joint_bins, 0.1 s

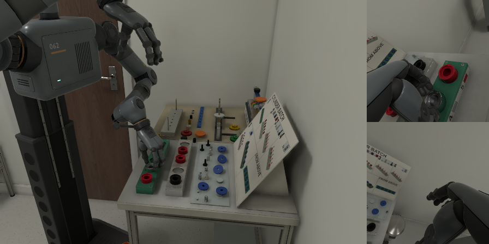R joints 83 65 -40 114 -103 102 -118, 469 -84 489, 0 0 -100, 100 0 0, 96, tips 17 -13 122, 29 106 123, 6 107 125, -18 107 121. L joints 14 43 -68 123 -6 -70 67, 401 42 54, 0 -1 -100, -97 25 0, 38, tips 16 -17 124, 26 -72 125, 6 -70 125, -13 -42 57. Torso joints 790. Base. Camera 907 -680 645, -41 80 -43, 89 46 0

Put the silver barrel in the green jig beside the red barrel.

128 128 128 128 128 128 128 255 128 128 128 128 128 128 128 128 128 128 128 128 129 131 131 133 132 125 126 147 128 129 128 128 125 128 128 125 128 128 128 129 128 128 128 128
